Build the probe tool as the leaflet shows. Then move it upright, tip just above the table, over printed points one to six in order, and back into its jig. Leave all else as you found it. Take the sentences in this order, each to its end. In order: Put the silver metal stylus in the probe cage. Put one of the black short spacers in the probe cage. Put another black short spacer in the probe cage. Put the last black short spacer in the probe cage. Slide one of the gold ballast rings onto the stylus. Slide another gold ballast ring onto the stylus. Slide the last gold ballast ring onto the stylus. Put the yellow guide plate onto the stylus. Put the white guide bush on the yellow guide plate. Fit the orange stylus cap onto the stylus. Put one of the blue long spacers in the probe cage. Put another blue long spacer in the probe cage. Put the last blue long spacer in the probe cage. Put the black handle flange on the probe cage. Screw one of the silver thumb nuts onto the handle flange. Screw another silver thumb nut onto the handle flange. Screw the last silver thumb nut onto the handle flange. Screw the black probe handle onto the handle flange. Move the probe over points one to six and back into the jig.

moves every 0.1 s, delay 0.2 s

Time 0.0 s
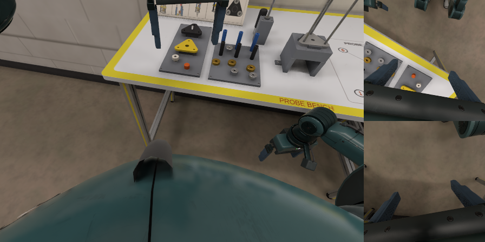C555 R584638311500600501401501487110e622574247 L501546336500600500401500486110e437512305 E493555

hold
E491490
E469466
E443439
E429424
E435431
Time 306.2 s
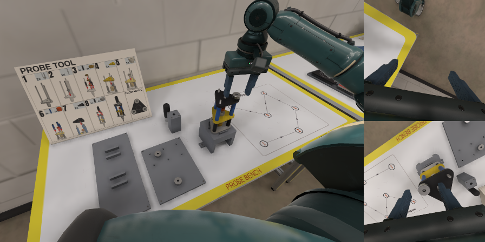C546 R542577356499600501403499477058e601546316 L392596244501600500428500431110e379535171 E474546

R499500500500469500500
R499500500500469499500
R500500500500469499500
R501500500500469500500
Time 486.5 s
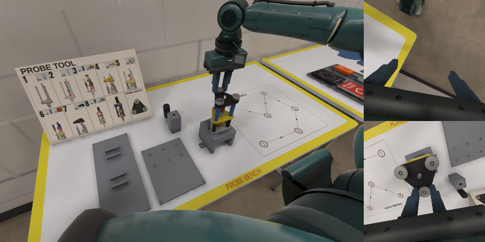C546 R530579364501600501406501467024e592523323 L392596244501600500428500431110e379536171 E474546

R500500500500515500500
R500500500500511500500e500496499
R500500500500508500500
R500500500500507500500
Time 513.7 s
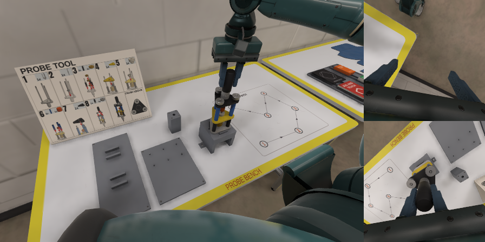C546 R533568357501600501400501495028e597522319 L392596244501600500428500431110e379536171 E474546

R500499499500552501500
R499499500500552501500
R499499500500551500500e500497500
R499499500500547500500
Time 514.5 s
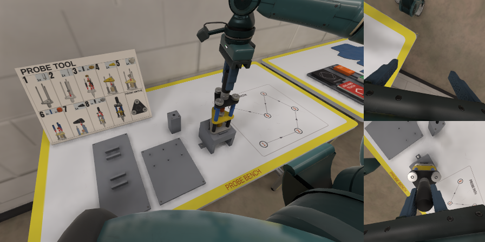C546 R532569357501600499494501600028e597521319 L392597244501600500428500431110e379536171 E474546

hold
hold
R500499500
R500499500500500501515
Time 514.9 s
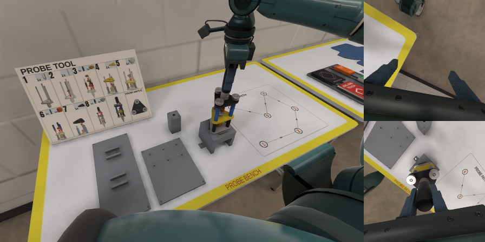C546 R532569357501600499513501599028e597521319 L392597244501600500428500431110e379536171 E474546

R500499500500500501508
hold
hold
hold
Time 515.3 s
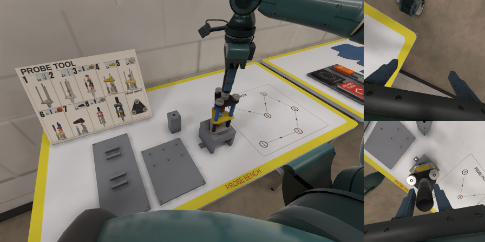C546 R532569358500600499513501599042e597521319 L392597244501600500428500431110e379536171 E474546

hold
R501501500500499500500
R501501500500494500500
R500501500500486500500
R500500500500474500500e499497500
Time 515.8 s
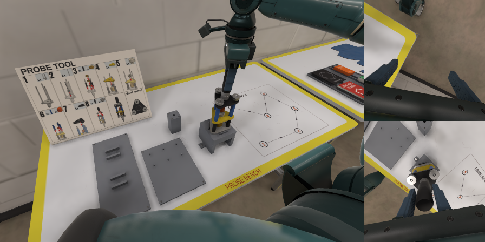C546 R532569358500600499513501599036e597521319 L392597244501600500428500431110e379536171 E474546

R500500500500464500500
R500500500500456500500
R500500500500451500500
R500500500500449500500
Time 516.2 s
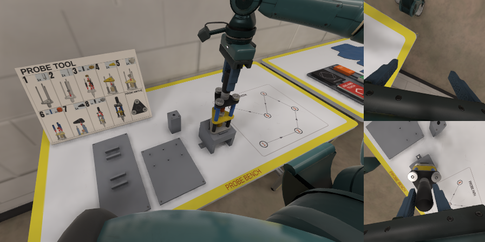C546 R532569357500600499477501597036e597521319 L392597244501600500428500431110e379536171 E474546

R500500500500448500500e500500499
R500500499500448500500
R500499500500448500500
R500500500500448500500
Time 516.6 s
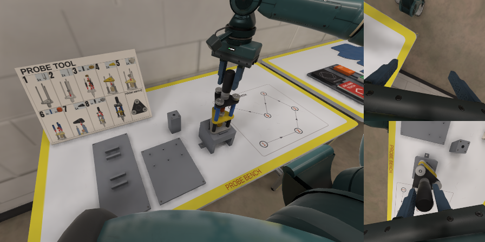C546 R533569357501600500417501555036e597521319 L392596244501600500428500431110e379536171 E474546

R500500500500449500500e500499500
R500500500500449500500
R500500500500448500500
R500501500500448500500
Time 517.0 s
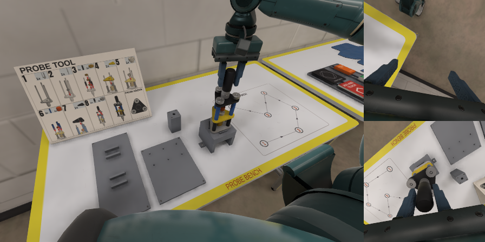C546 R533568357500600500402500482036e597521319 L392595244501600500428500431110e379536171 E474546

R500500500500449500500e501500500
R500500499500449500500
R500500500500448500500
R500500500500448500500
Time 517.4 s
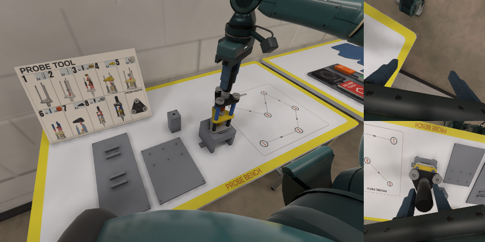C546 R534568357500600500442500419036e597522320 L392596244501600500428500431110e379536171 E474546

R500500500500449500500e500499499
R500500500500449500500
R500499500500448500500
R500500500500448500500
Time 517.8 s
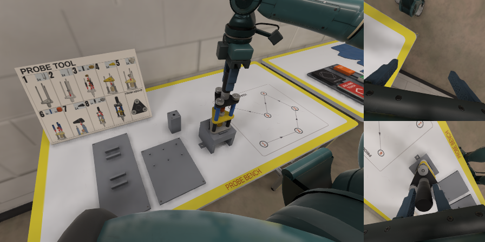C546 R534569357500600500514500401036e597523320 L392596244501600500428500431110e379536171 E474546

R500501500500449501500e501500500
R500500501500449501500
R500500501500448500500
R500501500500448500500
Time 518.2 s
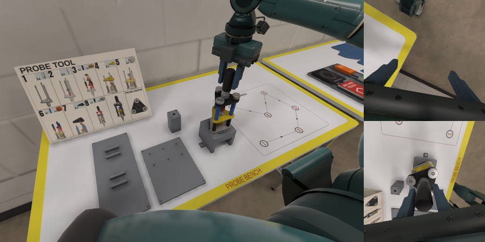C546 R533568358499600499579500439036e597523320 L392596244501600500428500431110e379536171 E474546

R500500500501449500500
R501500500501453500500e501499499
R500499500500458500500
R500499500500469500500
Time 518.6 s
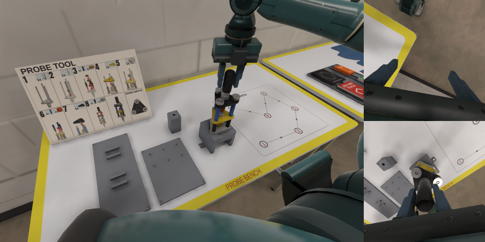C546 R533569358499600499600501501036e597525320 L392597244501600500428500431110e379536171 E474546

R500501499500480500500
R500500500500490500500
hold
hold
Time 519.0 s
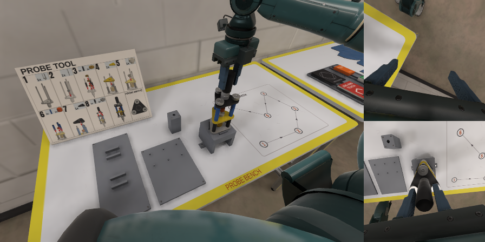C546 R533569358500600499583500555036e597525320 L392597244501600500428500431110e379536171 E474546

R500500500500501500464
hold
hold
hold
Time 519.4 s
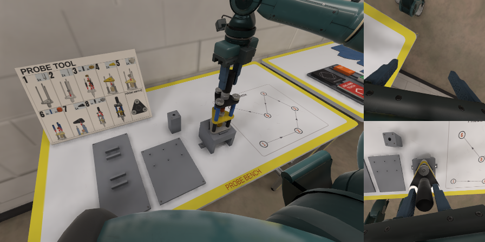C546 R533569358500600499582500557034e597525320 L392597244501600500428500431110e379536171 E474546

hold
hold
R500500500500506500500
R500500500500514500500
R500500500500526500500
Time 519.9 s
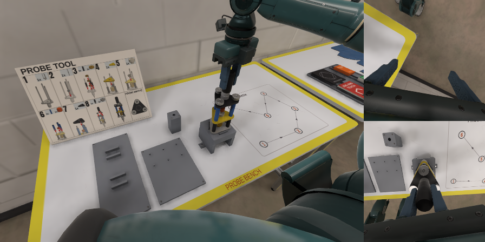C546 R533569358500600499583500557028e597525320 L392597244501600500428500431110e379536171 E474546

R500500500500537500500e500497499
R500500500500545500500
R500500500500549500500
R500500500500551500500
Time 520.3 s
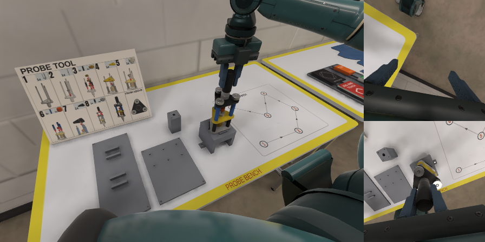C546 R533568358500600499599501516028e597524320 L392596244501600500428500431110e379535171 E474546

R500500500500552500500e500497499
R500500500500552500500
R500500500500551500500
R500500499500551500500
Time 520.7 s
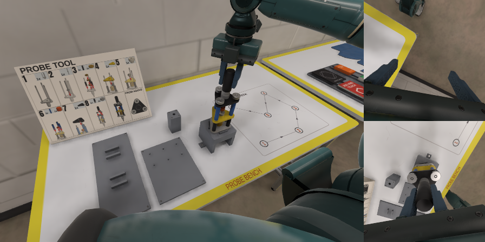C546 R533568358499600500583501444028e597523320 L392595244501600500428500431110e379535171 E474546

R500500499500552500500e501497500
R500500500500552500500
R500500500499552500500
R500500500499552500500
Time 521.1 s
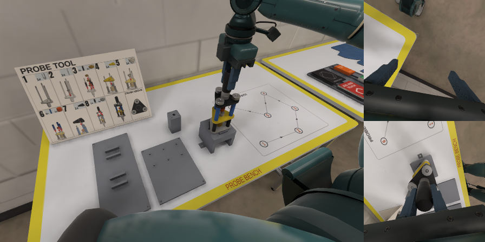C546 R534569358499600501530501405028e597523320 L392596244501600500428500431110e379536171 E474546

R500500500500551500500e500497498
R500500500500551500500
R500499500500552500500
R500499500500552500500
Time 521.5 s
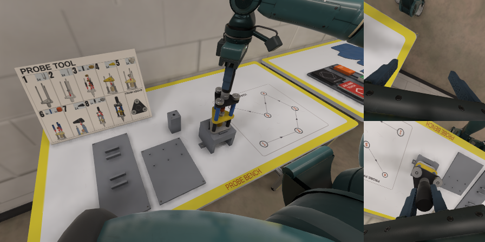C546 R534568357500600501447501415028e597522320 L392596244501600500428500431110e379535171 E474546

R500499500500552500500e501497500
R500499500500552500500
R500500500500551500500
R500500499500551500500
